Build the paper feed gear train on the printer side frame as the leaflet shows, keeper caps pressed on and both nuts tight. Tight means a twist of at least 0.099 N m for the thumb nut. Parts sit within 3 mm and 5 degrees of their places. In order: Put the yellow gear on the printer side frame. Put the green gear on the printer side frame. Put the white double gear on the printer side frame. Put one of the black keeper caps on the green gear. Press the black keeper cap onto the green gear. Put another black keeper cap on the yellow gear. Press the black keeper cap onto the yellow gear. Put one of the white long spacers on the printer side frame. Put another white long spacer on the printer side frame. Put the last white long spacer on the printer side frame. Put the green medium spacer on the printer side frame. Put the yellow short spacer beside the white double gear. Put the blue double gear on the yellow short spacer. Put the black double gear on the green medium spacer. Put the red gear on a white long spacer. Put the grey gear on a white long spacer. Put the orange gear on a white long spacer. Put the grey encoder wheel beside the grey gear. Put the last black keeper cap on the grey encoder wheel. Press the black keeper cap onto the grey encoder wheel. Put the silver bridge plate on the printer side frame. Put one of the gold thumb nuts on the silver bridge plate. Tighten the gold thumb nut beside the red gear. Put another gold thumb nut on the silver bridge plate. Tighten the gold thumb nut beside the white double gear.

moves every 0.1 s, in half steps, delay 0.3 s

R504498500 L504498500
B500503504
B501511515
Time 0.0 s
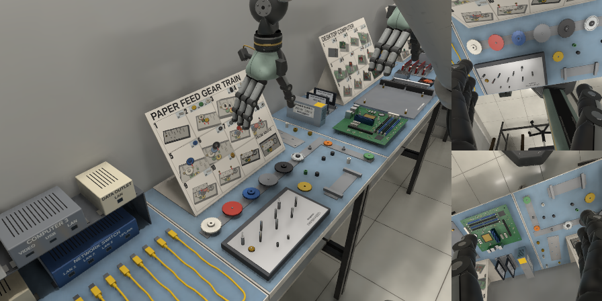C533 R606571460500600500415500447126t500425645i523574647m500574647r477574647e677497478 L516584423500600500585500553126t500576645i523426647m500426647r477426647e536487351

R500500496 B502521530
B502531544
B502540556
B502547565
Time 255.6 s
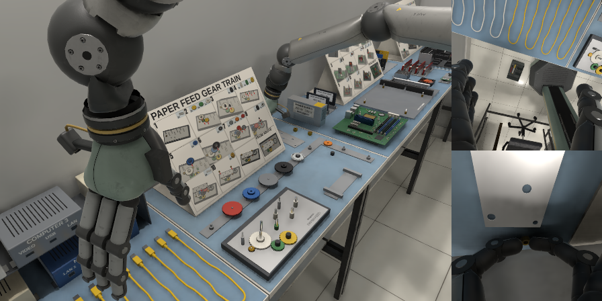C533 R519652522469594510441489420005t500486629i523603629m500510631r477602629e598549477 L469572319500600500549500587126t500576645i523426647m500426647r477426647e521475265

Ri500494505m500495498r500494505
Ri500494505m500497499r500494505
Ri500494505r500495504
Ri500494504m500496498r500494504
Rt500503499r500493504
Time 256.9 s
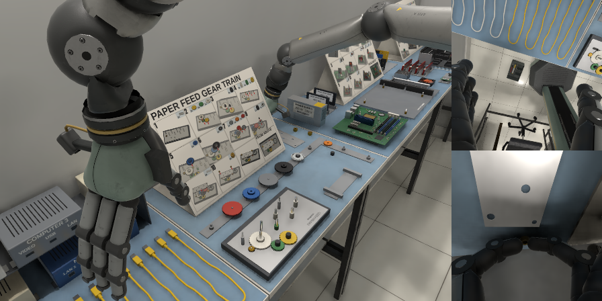C533 R519652522468594509441488420005t500486629i523592637m500509631r477587640e598549477 L469572319500600500549500587126t500576645i523426647m500426647r477426647e521475265

R504482496t500502499i500497502m500497499r500502499
R504484496i500501500r500505498
R502488498i500503498r500506497
R502490498i500503498
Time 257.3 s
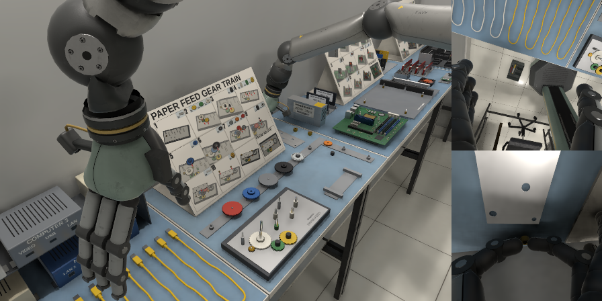C533 R519650522469594510441489420005t500486629i523587640m500509631r477583642e599548478 L469572319500600500549500587126t500576645i523426647m500426647r477426647e521475265

hold
hold
Ri500502499r500502499
R502492500
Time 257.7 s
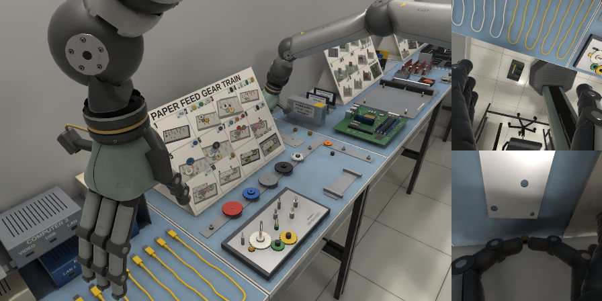C533 R519647522469594510441489420005t500486629i523588640m500509631r477588640e600546478 L469572319500600500549500587126t500576645i523426647m500426647r477426647e521475265

R504486500
R506476500
R510468499
R512456499
R516448501
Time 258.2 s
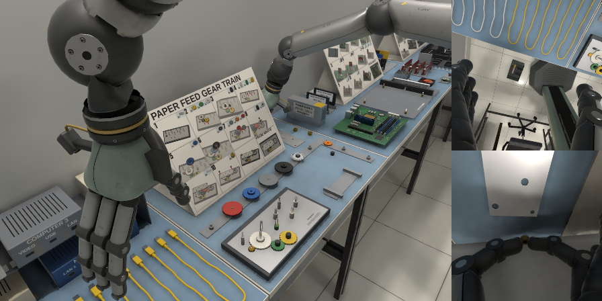C533 R520645522469594510441489420005t500486629i523591638m500509631r477591638e602545479 L469572319500600500549500587126t500576645i523426647m500426647r477426647e521475265

R528446502
R543450507
R561464510
R573482508
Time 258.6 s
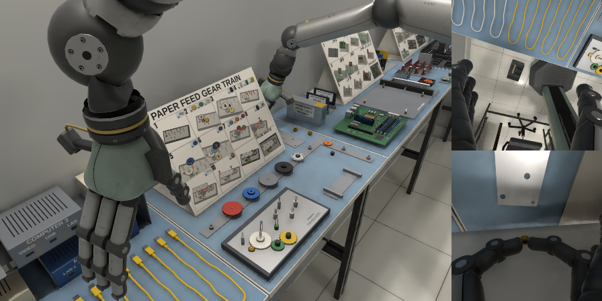C533 R522637523469594510441489420005t500486629i523591638m500509631r477591638e606541480 L469572319500600500549500587126t500576645i523426647m500426647r477426647e521475265

R582492493e577492507
R583496477e582494503
R580498463
R577500451
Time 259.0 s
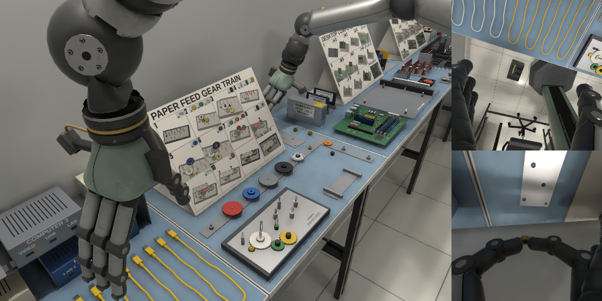C533 R536630524468594510441489420005t500486629i523591638m500509631r477591638e623537482 L469572319500600500549500587126t500576645i523426647m500426647r477426647e520475265

R567498442500498500500
R558500434500494498500
R549500423500488498500
R539496415500482498500
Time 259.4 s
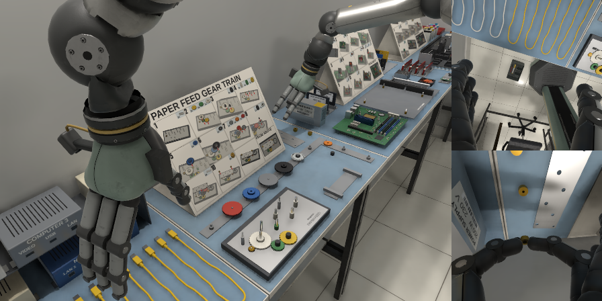C533 R551630517468594510441489420005t500486629i523591638m500509631r477591638e639538482 L469572319500600500549500587126t500576645i523426647m500426647r477426647e520475265

R527496414500478498500
R519498411500476498500
R515500413500474498500
R513498413500474498500
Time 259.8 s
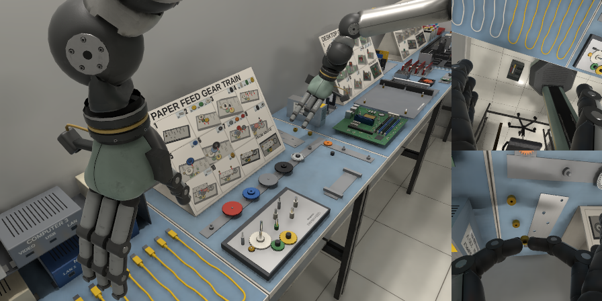C533 R562630500469595508450490414005t500486629i523591638m500509631r477591638e655541478 L469572319500600500549500587126t500576645i523426647m500426647r477426647e520475266

R505498412500474500500
R494496410500474500500
R480498411500474498500
R467498414500476498500e443482518 Le498502502
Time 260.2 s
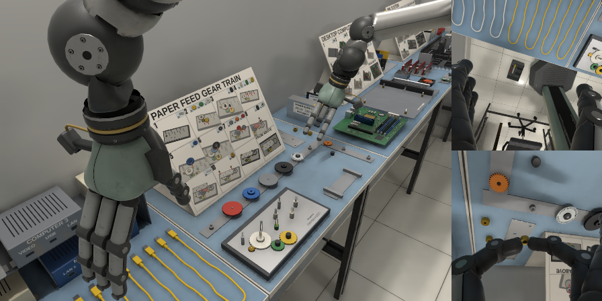C533 R565630483469595503465491407005t500486629i523591638m500509631r477591638e658542477 L469572319500600500549500587126t500576645i523426647m500426647r477426647e520475266

R459498418500476500500e431478518
R455496425500474500500
R455500425500474498500
R453500425502474500500
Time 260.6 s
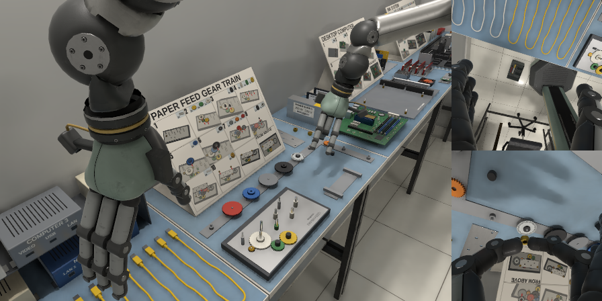C533 R561630464470595497483492402005t500486629i523591638m500509631r477591638e652540479 L469572319500600500549500587126t500576645i523426647m500426647r477426647e520475266

R453500425502476500500
R453500427500476500500e406482500
R453498425500474500500
R455498425500474500500
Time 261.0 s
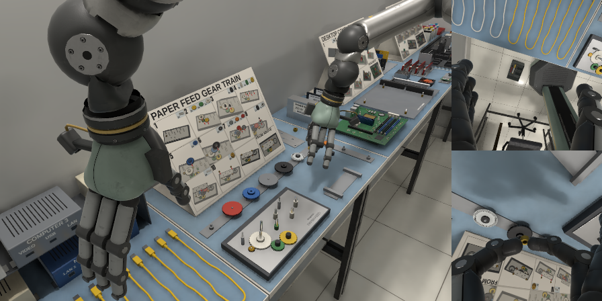C533 R550630448471595493502493400005t500486629i523591638m500509631r477591638e635536482 L469572319500600500549500587126t500576645i523426647m500426647r477426647e520475266

R457500420500474500500
R455498421502476500500
R455498423502476500500e404490472
R453498425500474500500e410490467
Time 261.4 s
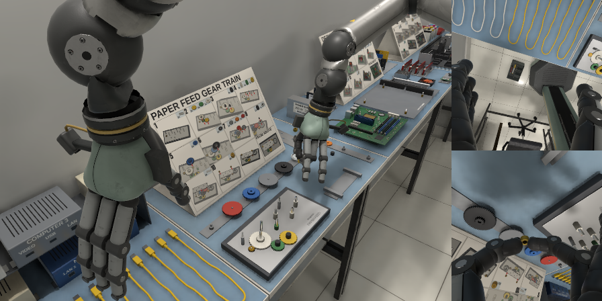C533 R540630432474596488520494402005t500486629i523591638m500508631r477591638e615533481 L469572319500600500549500587126t500576645i523426647m500426647r477426647e520475266

R456498429500476500500e418494465
R456496429502480502500e419496461
R458498428500488502500e423500455
R458498428500494500500
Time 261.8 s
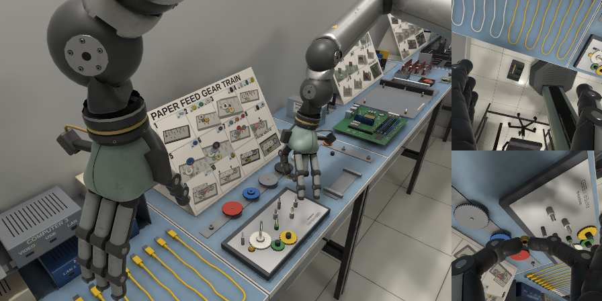C533 R529630414477596484540494409005t500486629i523591638m500508631r477591638e590531474 L469572319500600500549500587126t500576645i523426647m500426647r477426647e520475265

R460500434500496500500
R462502440
R467508448
R473512458
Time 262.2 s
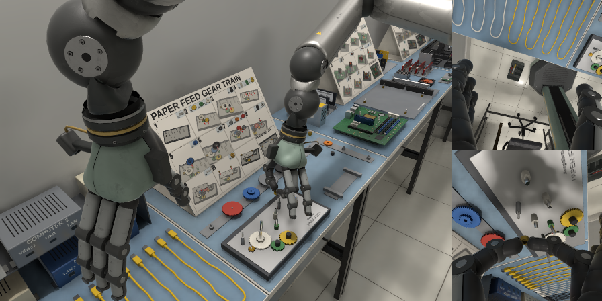C533 R520630400478596483548495412005t500486629i523591638m500508631r477591638e577531466 L469573319500600500549500587126t500576645i523426647m500426647r477426647e521476265

R482520469
R491526483
R498522492
R502512498
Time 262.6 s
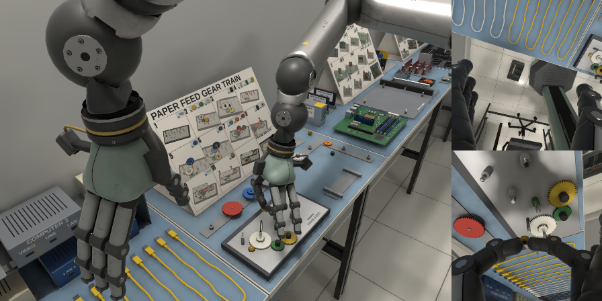C533 R512632389479596483548495413005t500486629i523591638m500508631r477591638e566533457 L468573319500600500549500587126t500576645i523426647m500426647r477426647e521475265

hold
hold
hold
hold
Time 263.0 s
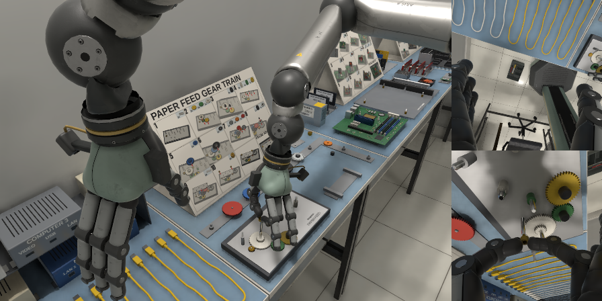C533 R511637386478596482548495413005t500486629i523591638m500508631r477591638e564537455 L469573319500600500549500587126t500576645i523426647m500426647r477426647e521475265

R502500502
R502500504
hold
hold
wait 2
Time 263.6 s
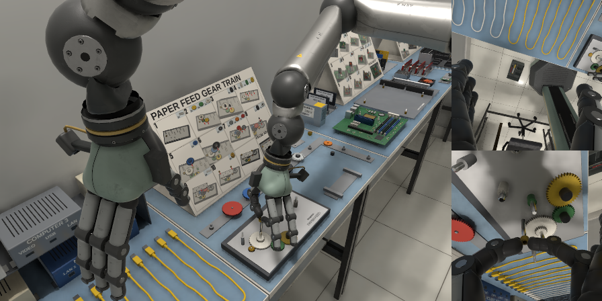C533 R511637386478596482548495413005t500486629i523591638m500508631r477591638e564537455 L469573319500600500549500587126t500576645i523426647m500426647r477426647e521475265

R504500500
hold
R504500500
R504500500
R502502500
R502502502
R502504502
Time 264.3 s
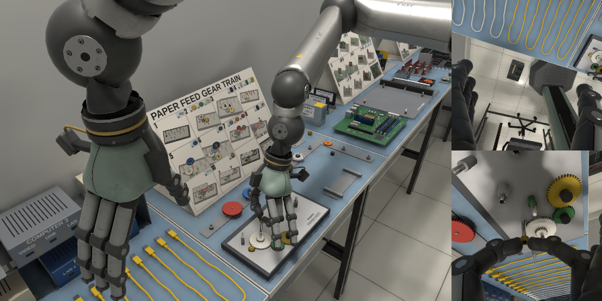C533 R511637386478596482548495413005t500486629i523591638m500508631r477591638e564537455 L469573319500600500549500587126t500576645i523426647m500426647r477426647e521475265

R502504502
R502504500
R502504500
R502504500
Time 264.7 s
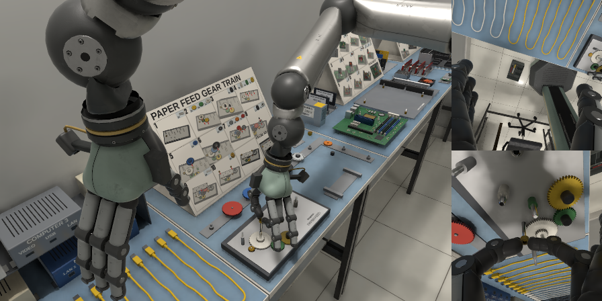C533 R511638386478596482548495413005t500486629i523591638m500508631r477591638e564538455 L469573319500600500549500587126t500576645i523426647m500426647r477426647e521475265

R502504502
R504504502e498496498
R504504502e498498498
R502504500
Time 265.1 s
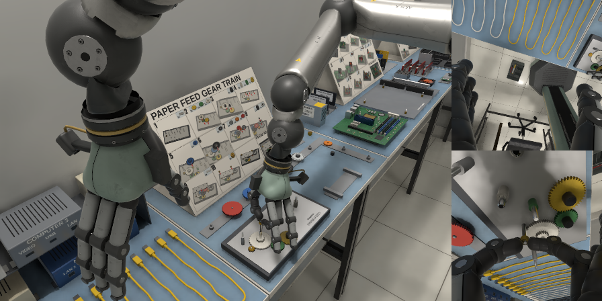C533 R511639386478596482548495413005t500486629i523591638m500508631r477591638e564539455 L469573319500600500549500587126t500576645i523426647m500426647r477426647e521475265

R502504500
R502502500
R502502500
R502502500
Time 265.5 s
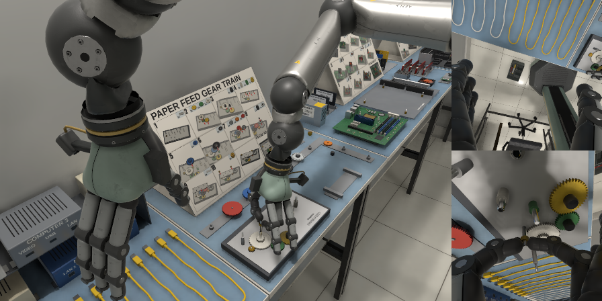C533 R511641386478596482548495413005t500486629i523591638m500508631r477591638e563539455 L468573319500600500549500587126t500576645i523426647m500426647r477426647e520475265

R502502502
hold
hold
hold
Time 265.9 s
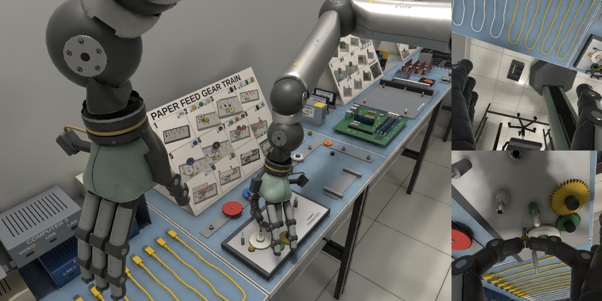C533 R511642386478596482548495413005t500486629i523591638m500508631r477591638e563539455 L469573319500600500549500587126t500576645i523426647m500426647r477426647e520475265

Rt500501500m500498499
Rt500500499m500499500
Rt500499500m500501500
hold
Rt500498500m500502500
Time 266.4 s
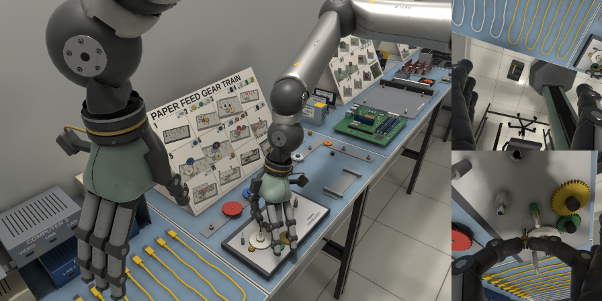C533 R511642386478596482548495413005t500486629i523591638m500508631r477591638e563539455 L469573319500600500549500587126t500576645i523426647m500426647r477426647e520475265

R502500500t500498500m500502500
Rt500495500i500501499m500506500r500501499
Rt500492501i500506495m500510500r500506495
Rt500489501i500509493m500512499r500509493
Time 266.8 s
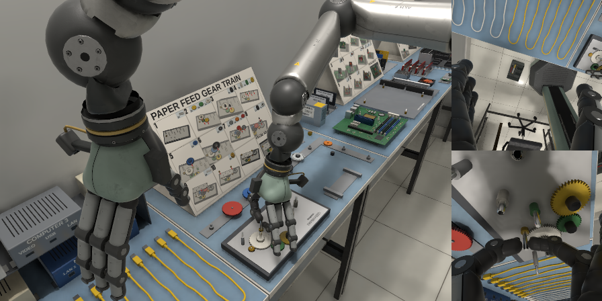C533 R511642386478596482548495413007t500485629i523591638m500510631r477591638e563539455 L469573319500600500549500587126t500576645i523426647m500426647r477426647e520475265

Ri500509494m500510499r500509493
Rt500495501m500506500
Rt500498500i500504497r500504497
Rt500500499
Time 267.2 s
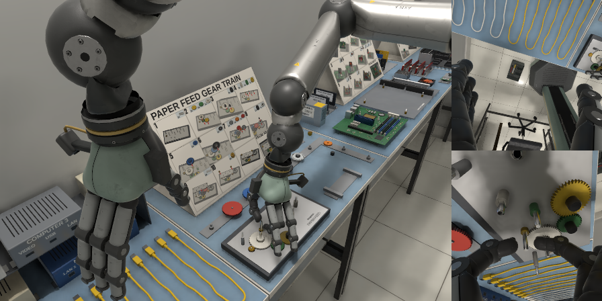C533 R511642386478596482548495413025t500477629i523597634m500520631r477597634e563539455 L469573319500600500549500587126t500576645i523426647m500426647r477426647e520475265

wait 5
R502496500
hold
R504492500
R504488500
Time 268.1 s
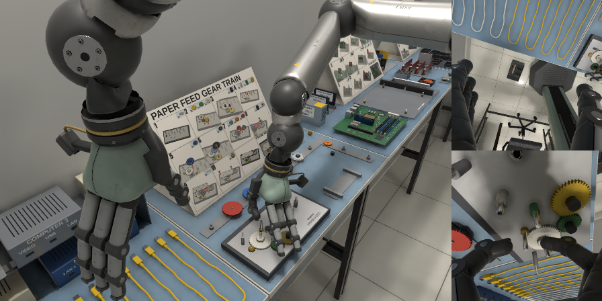C533 R511642386478596482548495413032t500474628i523602630m500524631r477602629e563539455 L469573319500600500549500587126t500576645i523426647m500426647r477426647e520475265

R502482500
R502480500
R504478500
R504476502
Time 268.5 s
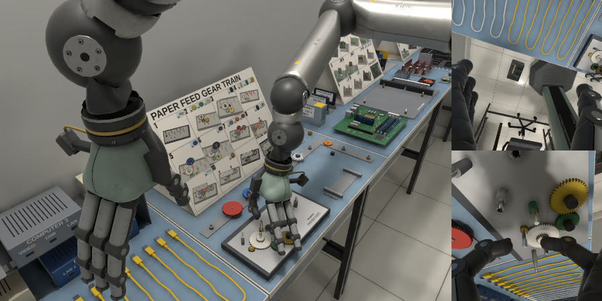C533 R511640386478596482548495413032t500474628i523602630m500524631r477602629e563538455 L469573319500600500549500587126t500576645i523426647m500426647r477426647e520475265

R502474508
R499476518
R499480524500504500500
R498486530502508498500
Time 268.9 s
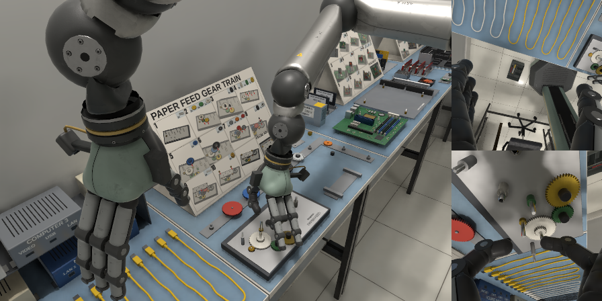C533 R511636386478596482548495413032t500474628i523602630m500524631r477602629e564536455 L469573319500600500549500587126t500576645i523426647m500426647r477426647e520475265

R498490532502516496500
R498492532502526496500
R500496534504532494500
R500496532504532494500e498492496
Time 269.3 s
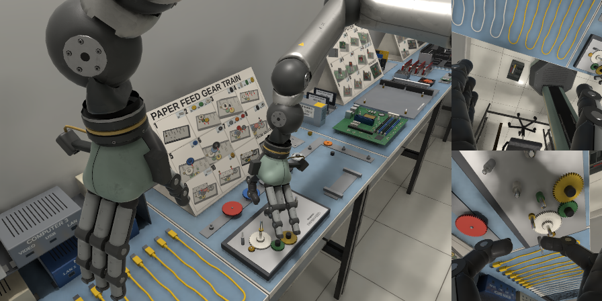C533 R510632392478596484544495411032t500474628i523602630m500524631r477602629e567533458 L469572319500600500549500587126t500576645i523426647m500426647r477426647e520475265

R498498532502534492500e498492496
R498498532502534492500
R498498532502534492500
R498500532502532492500
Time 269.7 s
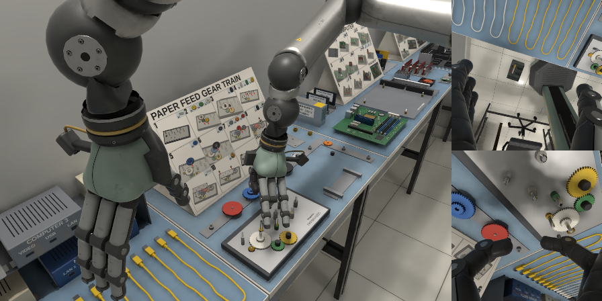C533 R510631398480597490526495403032t500474628i523602630m500524631r477602629e567532458 L469573319500600500549500587126t500576645i523426647m500426647r477426647e520475265

R500500534502532492500
R500500534500534494500
R498500534500534494500
R498500534500532492500
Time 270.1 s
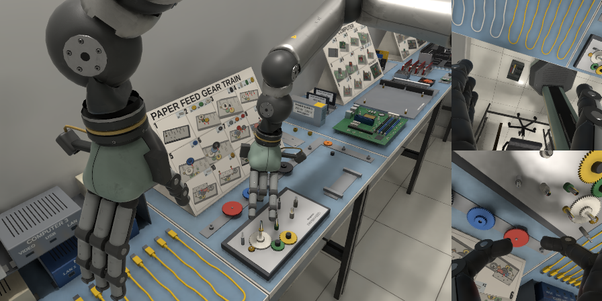C533 R509631406485599496497495400032t500474628i523602630m500524631r477602629e567532458 L469572319500600500549500587126t500576645i523426647m500426647r477426647e520475265

R496502534498534492500
R496504532498534492500
R498506532498534492500
R498510530498532494500
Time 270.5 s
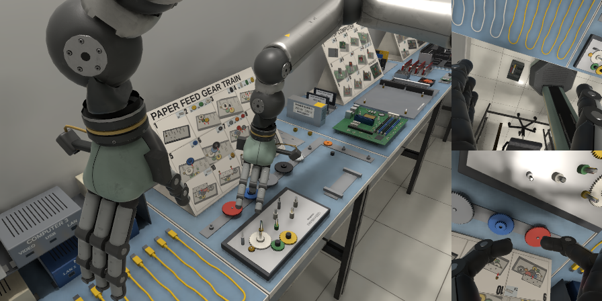C533 R508631414489599498472495404032t500474628i523602630m500524631r477602629e568533459 L469572319500600500549500587126t500576645i523426647m500426647r477426647e520475265

R500516528498530494500e498510498
R499520522498528494500
R499522516498524496500
R503522510498516498500
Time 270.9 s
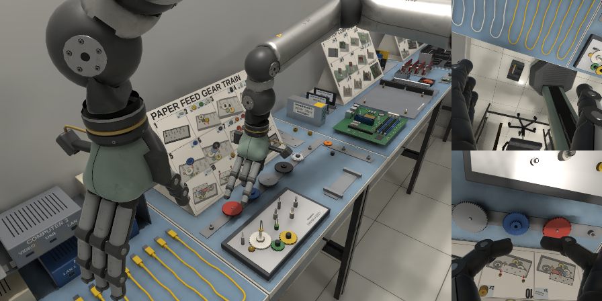C533 R507633420494600498451496413032t500474628i523602630m500524631r477602629e568535460 L469573319500600500549500587126t500576645i523426647m500426647r477426647e520475265

R504524506498508498500
R502520502
R502516502
R502514502
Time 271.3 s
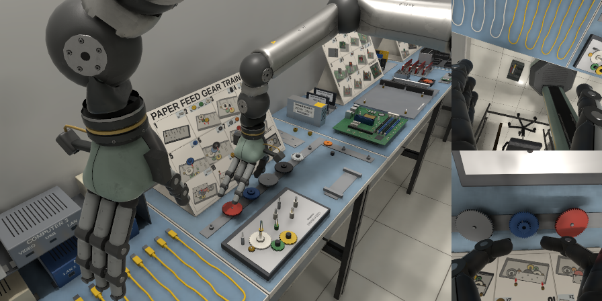C533 R507638423497600497437496423032t500474628i523602630m500524631r477602629e568538460 L469572319500600500549500587126t500576645i523426647m500426647r477426647e521476265

R500510502
R500504502
R502502502
hold
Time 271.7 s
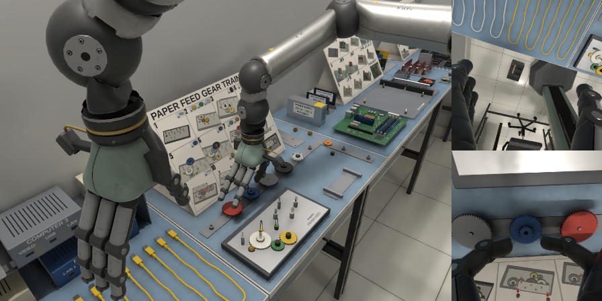C533 R507642424498600497436496423032t500474628i523602630m500524631r477602629e568541459 L469572319500600500549500587126t500576645i523426647m500426647r477426647e521476265

hold
hold
hold
hold
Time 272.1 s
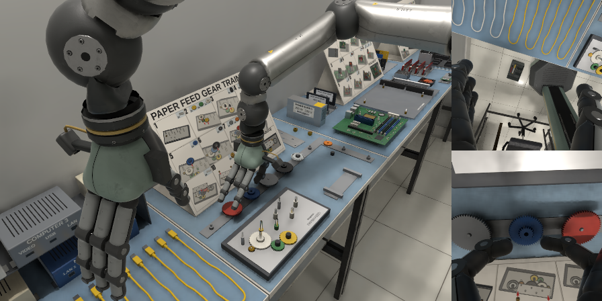C533 R507643424497600497436496423032t500474628i523602630m500524631r477602629e568542459 L469573319500600500549500587126t500576645i523426647m500426647r477426647e521476265

R502502500
R502506500
R502508498
R502510500
R502510500
R502510500
R502510498
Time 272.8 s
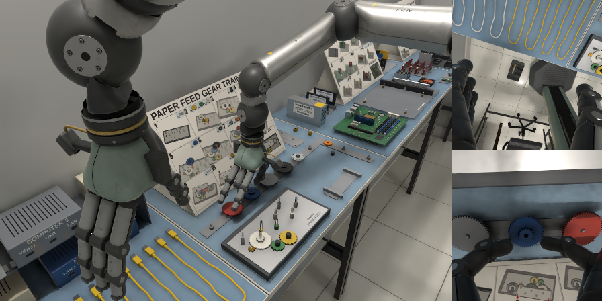C533 R507644424497600497436496423032t500474628i523602630m500524631r477602629e567542459 L469572319500600500549500587126t500576645i523426647m500426647r477426647e521476265

R502508500
R502506500
R502504500
hold
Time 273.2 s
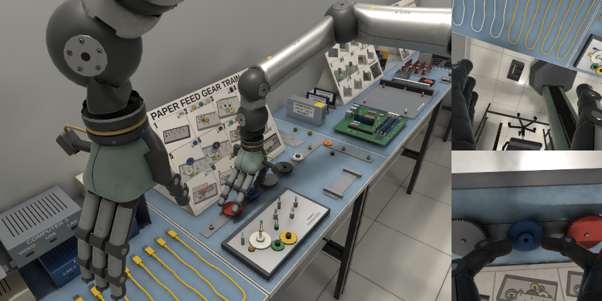C533 R507647424498600497436496423032t500474628i523602630m500524631r477602629e567544458 L469573319500600500549500587126t500576645i523426647m500426647r477426647e521476265

hold
hold
Rt500503501m500497500
R504500498t500505501m500495500
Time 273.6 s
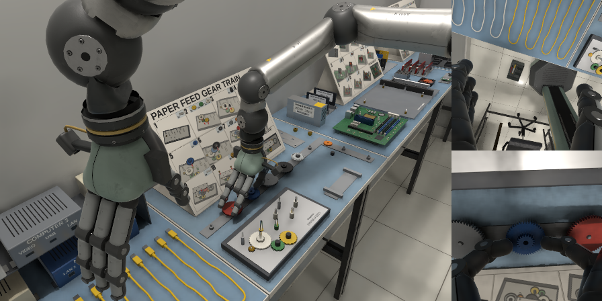C533 R506648424497600497436496423031t500474629i523602630m500524631r477602629e567545458 L469572319500600500549500587126t500576645i523426647m500426647r477426647e521476265

Rt500505500m500495500
Rt500504500m500495500
Rt500503500m500495500
Rm500495500
Rt500503500m500495500
Rt500504500m500495500
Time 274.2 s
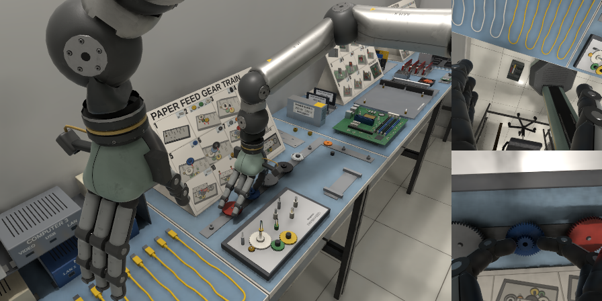C533 R507648424497600497436496423022t500479629i523602630m500519631r477602629e567545458 L469572319500600500549500587126t500576645i523426647m500426647r477426647e521476265

Rm500498500
Rt500501498m500497498
Rt500502498i500497503m500495497r500495504
Rt500501498i500494505r500494505
